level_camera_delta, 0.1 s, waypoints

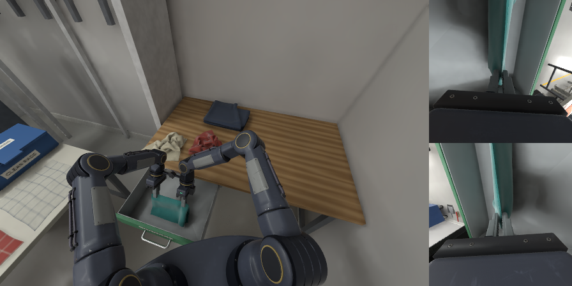R -155 825 322, -15 87 -46, 26 48 83, 8. L -309 826 371, -15 87 -46, -27 -49 -83, 8. Base. Head -12 48. Camera 1603, 0 74 67, 100 0 0

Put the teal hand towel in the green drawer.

R503504506501500499498 L501504506502500500497 B500500500 E500501
